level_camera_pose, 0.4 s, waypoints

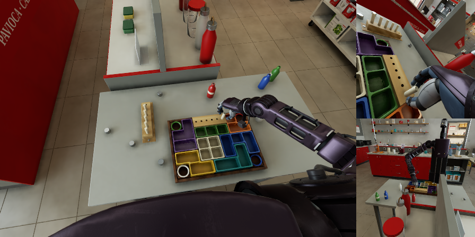R 200 616 358, -4 100 2, -63 -4 77, 26, tips 13 20 104, 20 58 105, 5 59 105, -9 34 53, -18 33 47. Base. Camera 698, 0 88 48, 100 0 0
R550654339496600502437496577026t500500500i500500500m500500500r500500500l500500500 B500500500

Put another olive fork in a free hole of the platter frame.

R546644340496600502437496577026r500500502l500500501
